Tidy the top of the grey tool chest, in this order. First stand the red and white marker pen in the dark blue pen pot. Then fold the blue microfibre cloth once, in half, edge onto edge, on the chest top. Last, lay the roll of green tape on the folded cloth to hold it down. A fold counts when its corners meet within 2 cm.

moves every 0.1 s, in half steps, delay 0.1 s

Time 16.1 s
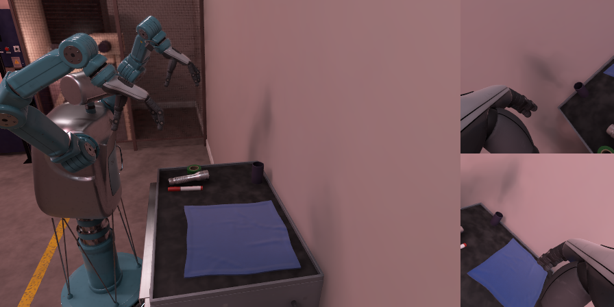C526 R437574440500600500598500518096t515488623i521606624m504606625e353562440 L453570543500600500402500482096t515512623i521394624m504394625e393566585

hold
R503508507500494500500t500506501i500494501m500494500
R509520520500486500500t500511501i500489501m500488500e506520475
R513536534502478499500t500511501i500488501m500488500e512530464
R520550544502470499500t500512500i500488500m500488500e514530463
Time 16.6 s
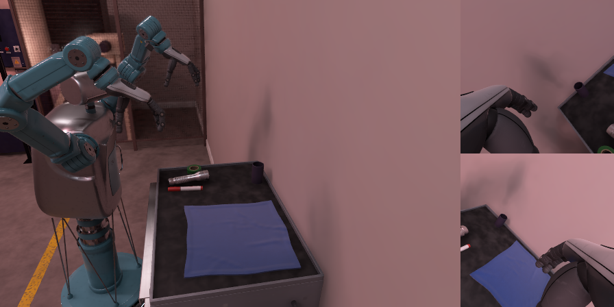C526 R439578443500600500596500526082t515498624i521595626m504596625e354566436 L453570544500600500402500482096t515512623i521394624m504394625e393566585

R523556551502464499500t500512500i500489500m500488500
R522558554502462499500t500512500i500489500m500488500
R522558554502462499500t500512500i500489500m500488500
R524558553504462498500t500511500i500489500m500488500e530520480
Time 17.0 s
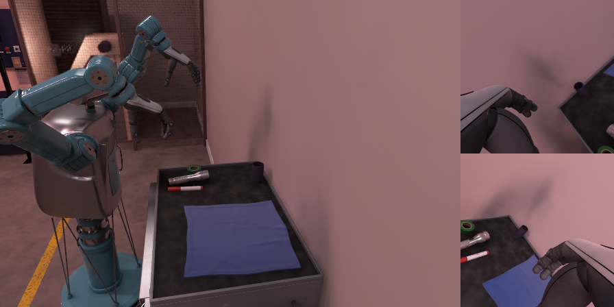C526 R444591454501600501586499551054t515512624i521581626m504581625e359571430 L453570543500600500402500482096t515512623i521394624m504394625e393566585

R524558553504462498500t500510500i500488500m500488500
R522558554502462499500t500509500i500494500m500495500
R522558554502462499500t500502500i500495500m500496500
R524558553504464498500t500503500i500498500m500498500
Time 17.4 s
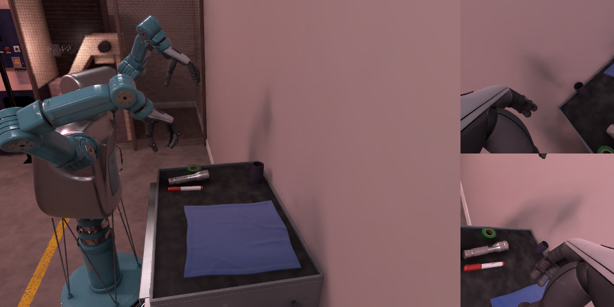C526 R449603466501600502568498573034t515522625i521571626m504571625e368575426 L453570543500600500402500482096t515512623i521394624m504394625e393566585

R524558553504464498500t500502499i500496499
R521558552504462498500t501510498i500493498m500496499
R521558552502462499500t500502500i500499500m500499500
R523556551502462499500t500499501i500503501
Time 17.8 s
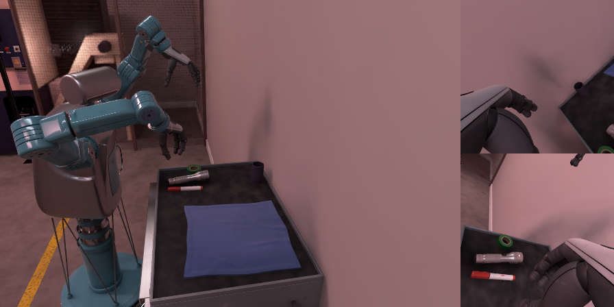C526 R454615477500600504546496589023t516528623i521565624m504568625e380578425 L453570543500600500402500482096t515512623i521394624m504394625e393566585

R524556553503462497500
R523556551503464497500i500502500m500501500
R522558554504464498500
R525560555502462499500
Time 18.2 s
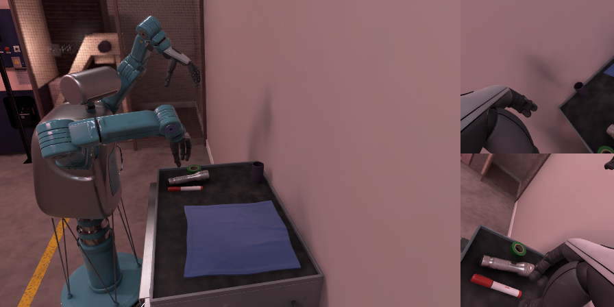C526 R459627488500600505520495598030t515524625i521569625m504569625e394580429 L453570543500600500402500482096t515512623i521394624m504394625e393566585

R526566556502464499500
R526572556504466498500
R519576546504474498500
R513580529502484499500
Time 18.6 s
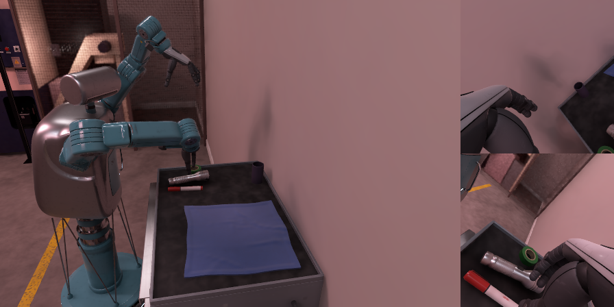C526 R464642499499600507496493600030t515524625i521569625m504569625e409583436 L453570543500600500402500482096t515512623i521394624m504394625e393566585

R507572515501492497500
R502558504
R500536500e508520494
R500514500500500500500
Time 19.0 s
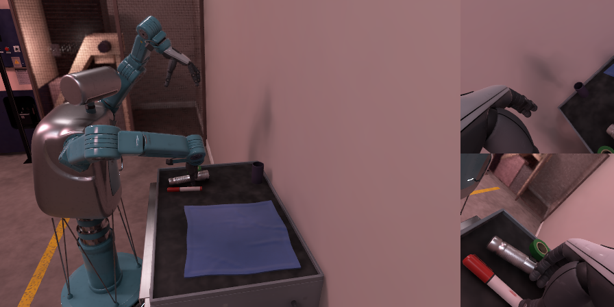C526 R465654501500600507492493599030t515524625i521569625m504569625e413587437 L453570543500600500402500482096t515512623i521394624m504394625e393566585

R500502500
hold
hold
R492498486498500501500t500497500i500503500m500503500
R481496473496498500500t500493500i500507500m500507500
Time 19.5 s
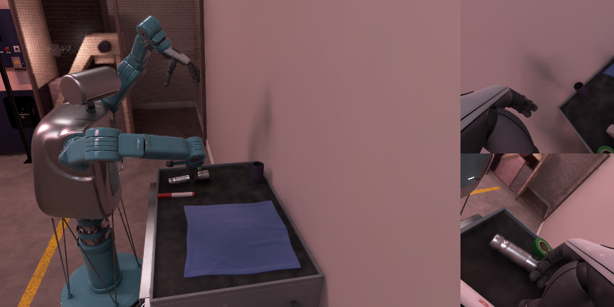C526 R464655501500600507492493599030t515524625i521569625m504569625e413588436 L453570543500600500402500482096t515512623i521394624m504394625e393566585

R473496464496496500500
R469498461496496500500
R473502464496498500500
R479502474496498500500
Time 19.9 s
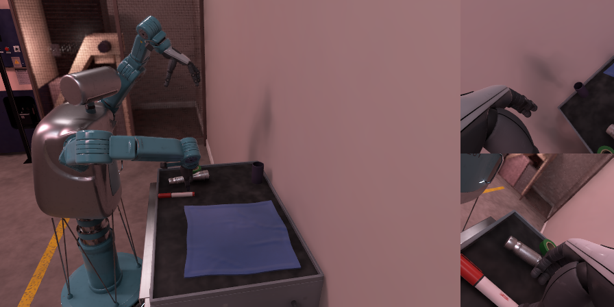C526 R459654493500600504490496599043t515518625i521576625m504576625e406589431 L453570543500600500402500482096t515512623i521394624m504394625e393566585

R490502487
hold
hold
R500500500
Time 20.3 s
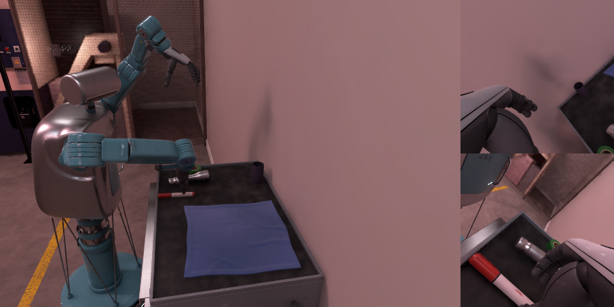C526 R457655491500600502489498599043t515518625i521576625m504576625e405589430 L453570543500600500402500482096t515512623i521394624m504394625e393566585

hold
R500502500t500503500
R502506499t500509499i500496500m500498500
R502508499t500503500i500498500
R502508499t500506499i500497500
R502510499t501512498i500492499m500495499
